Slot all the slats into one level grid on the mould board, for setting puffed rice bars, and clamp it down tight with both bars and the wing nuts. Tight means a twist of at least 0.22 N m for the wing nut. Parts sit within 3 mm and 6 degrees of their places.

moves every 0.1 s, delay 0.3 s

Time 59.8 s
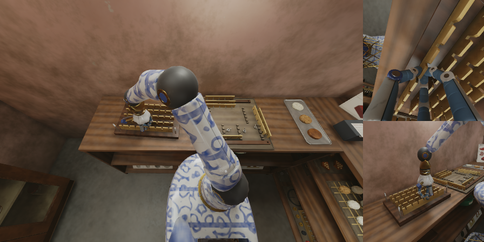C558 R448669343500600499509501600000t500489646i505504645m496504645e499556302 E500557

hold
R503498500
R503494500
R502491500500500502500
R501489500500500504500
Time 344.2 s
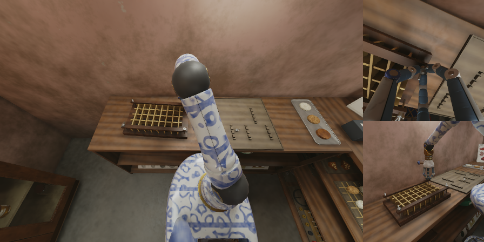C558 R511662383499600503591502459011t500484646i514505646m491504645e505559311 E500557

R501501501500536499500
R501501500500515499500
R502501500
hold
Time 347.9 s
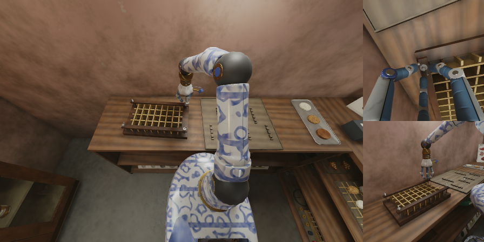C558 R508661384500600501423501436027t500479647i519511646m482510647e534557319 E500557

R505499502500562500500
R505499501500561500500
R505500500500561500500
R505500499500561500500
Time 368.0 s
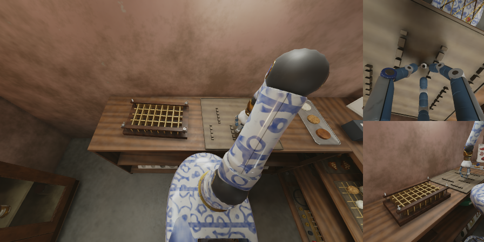C558 R589672342501600501402501518029t500477647i519511647m481511647e559546301 E500557

R505500491500485500500
R504501494500486500500
R503501497500489500500
hold
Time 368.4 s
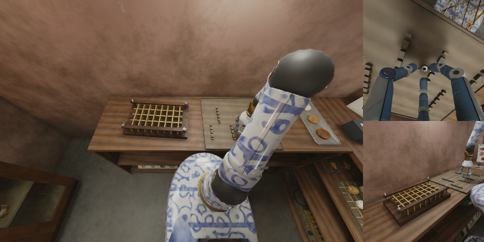C558 R591672339501600501400501504032t500476647i521512647m479512647e561545299 E500557

R500501499
hold
R500500500
hold
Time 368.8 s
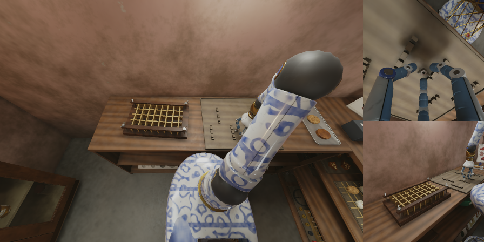C558 R592673338500600501400501492033t500476647i521512647m479512647e562545298 E500557

hold
R500501500
R501503499
R501505497
R501505497
R500505498
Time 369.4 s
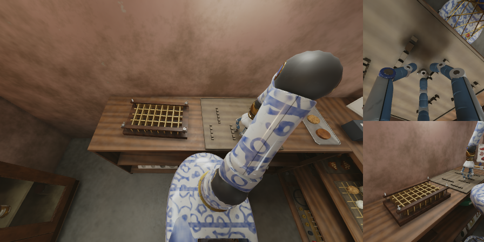C558 R592673338501600501400501492033t500476647i521512647m479512647e563546298 E500557

R500506499
R500506500
R500505500
R500504500
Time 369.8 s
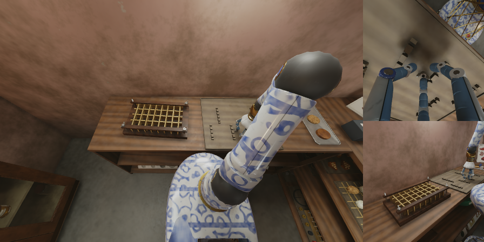C558 R593675337500600501400501492033t500476647i521512647m479512647e564547299 E500557

R500504500
R500504500
R500499500
hold
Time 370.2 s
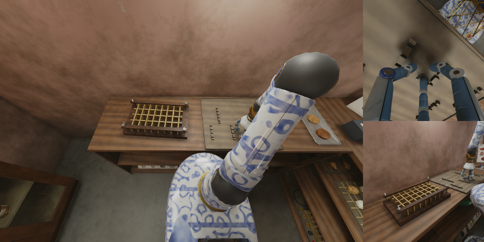C558 R593677337500600501400501492033t500476647i521512647m479512646e565548300 E500557

hold
hold
hold
hold
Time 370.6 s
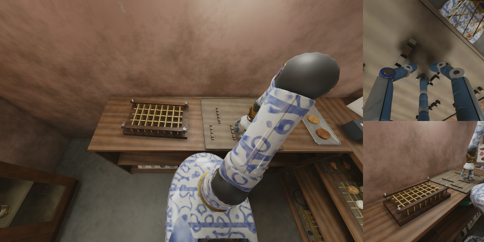C558 R593677337500600501400501492033t500476647i521512647m479512646e564547300 E500557

R500501500
R500502500
R501502499
R502502497
R503501495499500500500
R503501495m501499501
R504502495
R504502495m502497501
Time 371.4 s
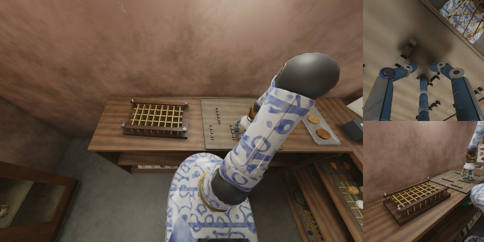C558 R593677336500600501400500492034t500476647i521512647m478513646e565547300 E500557

R504502494m502496500
R504502494m503496500
R503501495
R503499496m500500499
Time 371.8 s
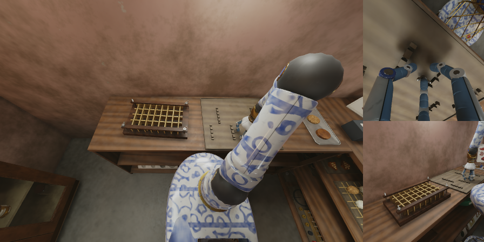C558 R594677335500600501400500492034t500476647i521512647m477514647e566547299 E500557

R503500496
R503501496m499501500
R502501496
hold
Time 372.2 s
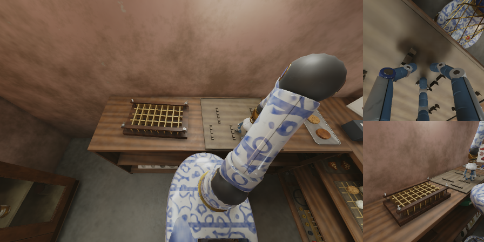C558 R596677333500600500400500492032t500476647i521512647m480511647e566547298 E500557

R501500500
hold
hold
R500498500
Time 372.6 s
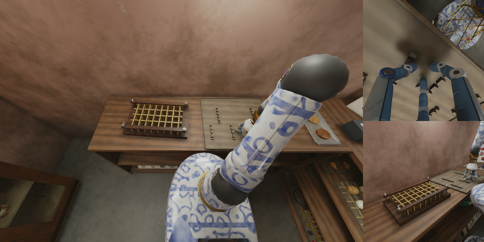C558 R596678331500600500400500492033t500476647i521512647m479512647e567547298 E500557

R500495500501500500500
R500492500
R500489500
R499489500
R499489500
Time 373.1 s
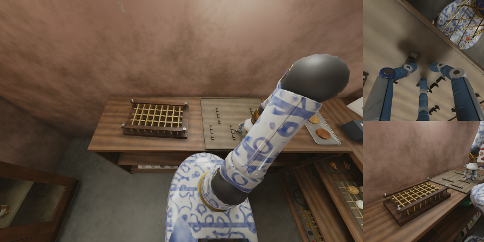C558 R596677331500600501400501492033t500476647i521512647m479512647e566546297 E500557

R500493500
hold
hold
hold
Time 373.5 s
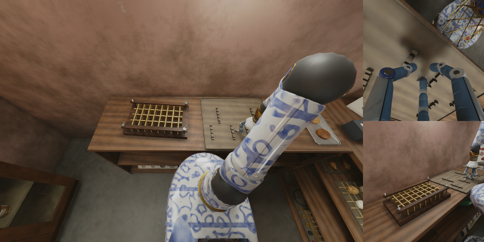C558 R596672331501600501400501492033t500476647i521512647m479512647e564544294 E500557

R497500504500504500500
R494500508500509500500
R493500510500513500500
R493501509500515500500
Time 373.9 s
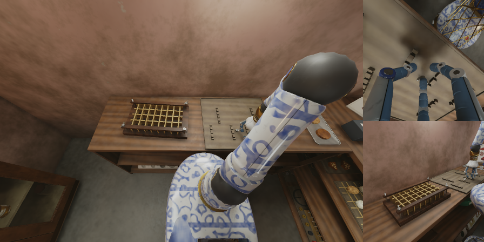C558 R596672332500600501400500494033t500476647i521512647m479512647e564544295 E500557

R496501506500514500500
R498500503500511500500
hold
R500500500500502500500
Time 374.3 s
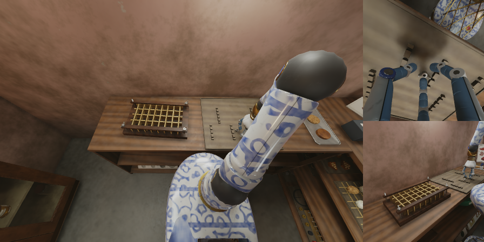C558 R593672336501600501401501514033t500476647i521512647m479512647e562545297 E500557

hold
hold
R500498500500503500500t500501500i499499500m501500500
R499496501501507500500t500505499i494497498m506497498
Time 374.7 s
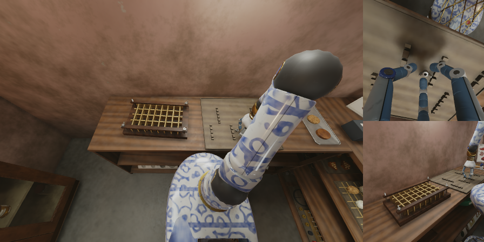C558 R593672336501600501402501519033t500476647i521512647m479512647e561545298 E500557

R498496502503513501500t500502500i498499500m502499500
R498498503505519501500t500505498i494497497m506496497
R498500503506526501500t500499500i502501500m499501500
R498500503507531502500i502501501
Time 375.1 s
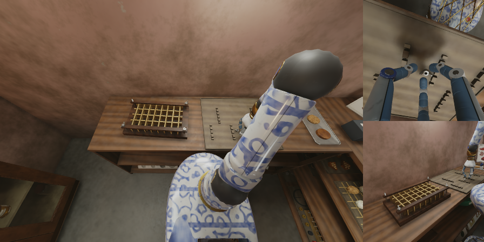C558 R593671336500600503404500529026t500479646i517510646m482510646e561544297 E500557

R497500504507534504500
R497499504508535505500m499501501
R497500504508534505500
R498500504507532505500
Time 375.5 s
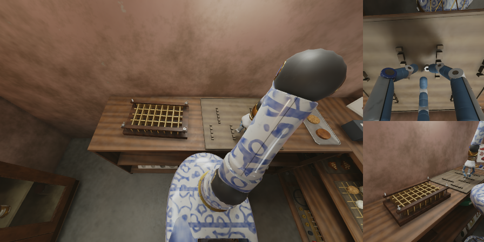C558 R592671338501599512425493566027t500478646i519511646m481511646e560543295 E500557

R498500504506528506500
R498499503505522505500
R498500502504516504500
R499500501503510503500
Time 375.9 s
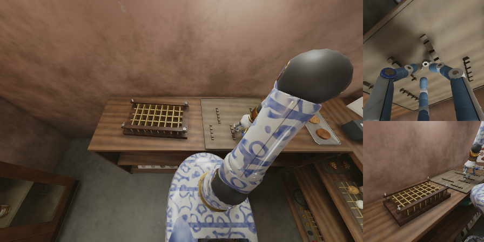C558 R591671341501598522464480591028t500478646i519511647m481511647e560542293 E500557

R500500501502505502500
hold
R500500500500500500500
hold
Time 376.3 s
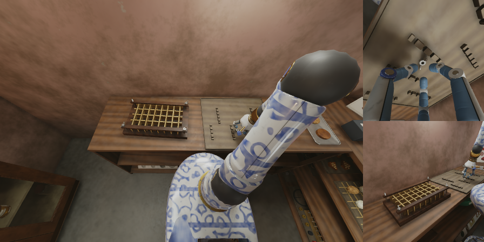C558 R590671341501597526481475595028t500478646i519511647m481511647e561542292 E500557

hold
R500503500500498500500
R499507501500496500500e503504506
R499512501e507506509
R499516501500498500500e512508508
